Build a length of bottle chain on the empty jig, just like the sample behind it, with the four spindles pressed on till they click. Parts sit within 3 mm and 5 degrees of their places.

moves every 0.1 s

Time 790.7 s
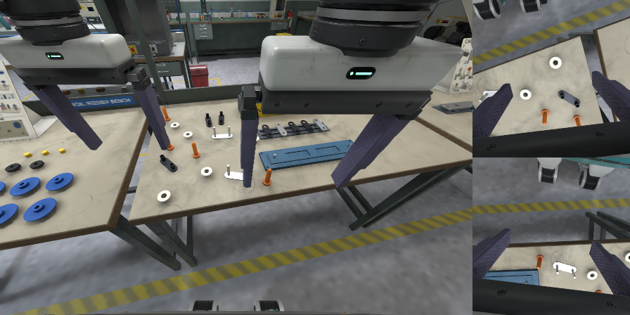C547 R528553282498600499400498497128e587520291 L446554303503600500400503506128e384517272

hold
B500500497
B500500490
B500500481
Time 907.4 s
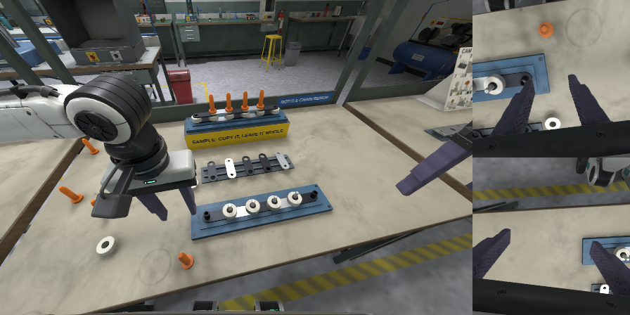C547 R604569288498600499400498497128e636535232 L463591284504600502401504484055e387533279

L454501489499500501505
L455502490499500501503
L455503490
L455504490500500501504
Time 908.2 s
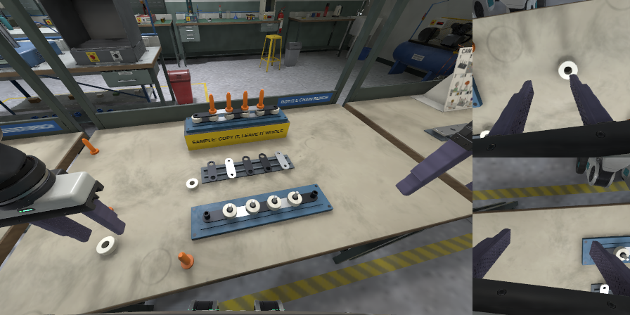C547 R604569288498600499400498497128e636535232 L424594274503600501401504485059e362538234

L480515494
L489519498
L495523499
L498525500
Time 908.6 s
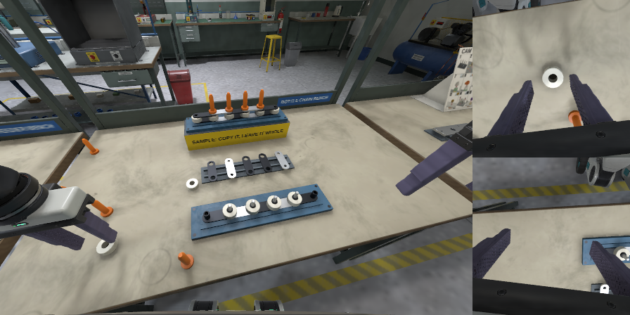C547 R604569288498600499400498498128e636535232 L418602272503600501401503485059e361539225

L499524500
L499520500
L500514501
L500508501
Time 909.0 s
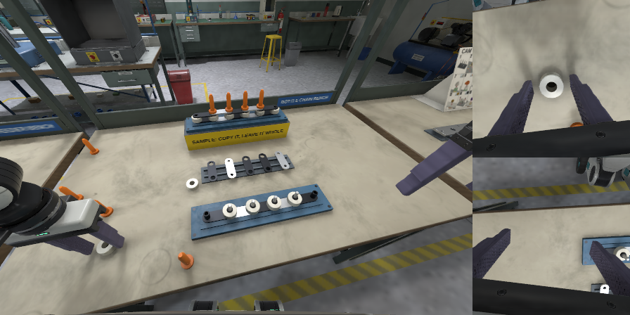C547 R604569288498600499400498497128e636535232 L418611272503600501401503485059e361540225

L500504500
L500501500
hold
hold
L500500500500500500469
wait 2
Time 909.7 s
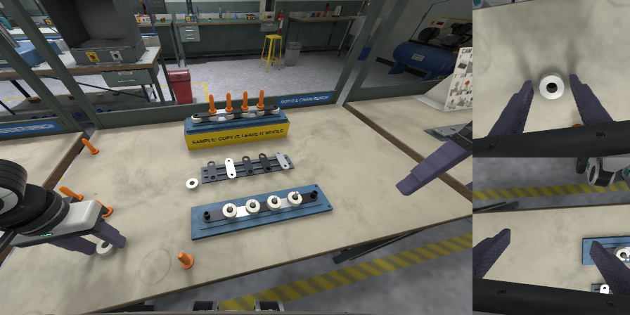C547 R603569288498600499400498497128e636535232 L418612272503600501401503485059e361540225

hold
hold
hold
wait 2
L500496500
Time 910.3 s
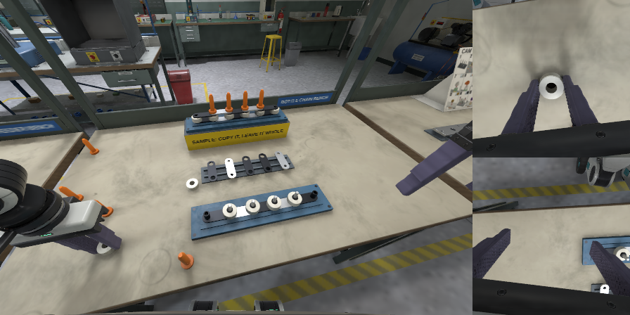C547 R603569288498600499400498497128e636535232 L418612272503600501401503485038e361540225

L500491500
L500483499
L501475499
L506472501
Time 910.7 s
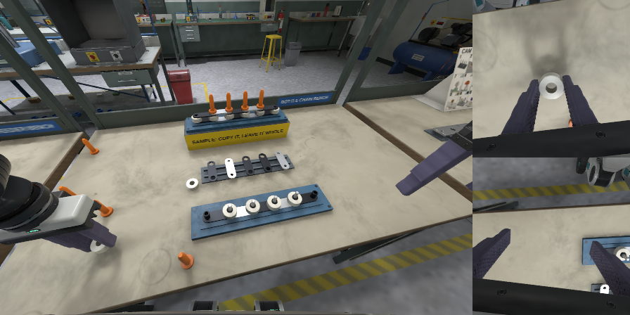C547 R604569288498600499400498497128e636535232 L418605272503600501401503485038e361539225

L514473503
L525479506
Re499500500 L535485509e509495550
L542491512e516492559
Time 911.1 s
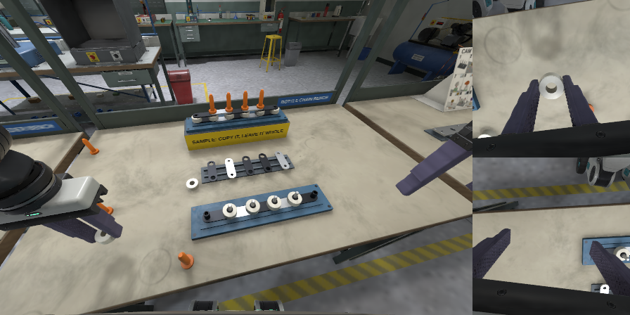C547 R604569288498600499400498497128e636535232 L429595274502600501401502485038e363538240

L545495514e522492560
L547498514
L547498515
L548498513
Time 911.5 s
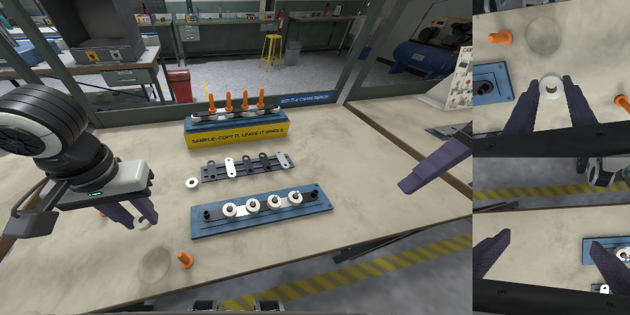C547 R603568288498600499400498497128e635534233 L449592280502600501401502484038e376534267

L548498512
L547498511
L546498510
L539500509
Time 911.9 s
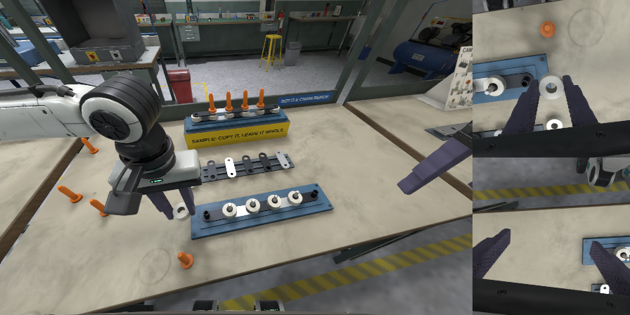C547 R603568288498600499400498497128e635534233 L470591285502600501401502484038e395532285

L531503508
L519506506
L510508503
L504509501
